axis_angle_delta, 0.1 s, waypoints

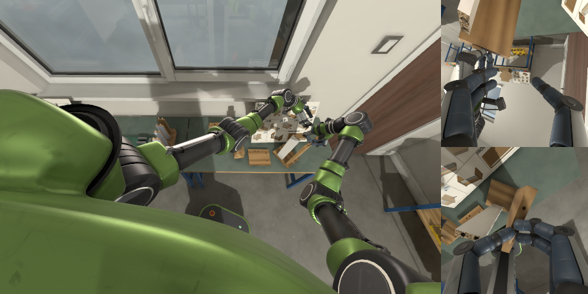R 655 -268 278, 6 -3 -100, -11 -99 3, 0, tips 0 -8 130, 12 8 131, -12 8 131. L 741 -216 342, -10 -83 -54, 99 -5 -11, 57, tips 0 37 145, 12 -37 146, -12 -37 146. Base. Camera 96 24 971, 43 19 -88, 40 -92 0

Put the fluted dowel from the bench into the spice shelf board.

right thumb: 0.0 0.2 0.0; index: 0.0 -0.2 0.0; middle: 0.0 -0.3 0.0
left position: 0.0 0.0 0.0; rotation: 0.62 0.36 0.70 0.7; gripper: 5.7; thumb: 0.0 0.0 0.0; index: 0.0 0.0 0.0; middle: 0.0 0.1 0.0
base: 0.0 0.0 0.0
